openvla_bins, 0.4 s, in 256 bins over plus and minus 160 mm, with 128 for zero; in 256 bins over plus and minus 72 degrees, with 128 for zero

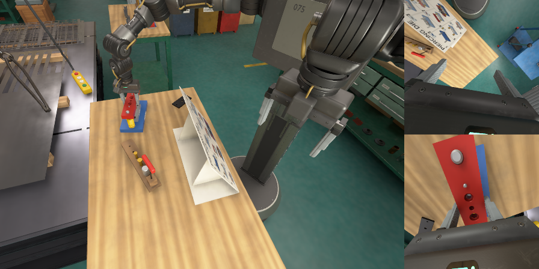R -357 -164 1009, -6 66 75, -100 1 -9, 54. L 176 -2 413, -6 65 76, 74 54 -40, 110. Base. Camera 1635, 6 -65 -76

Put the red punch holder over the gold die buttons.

128 131 132 128 128 128 102 128 128 128 128 128 128 255 128 128 128
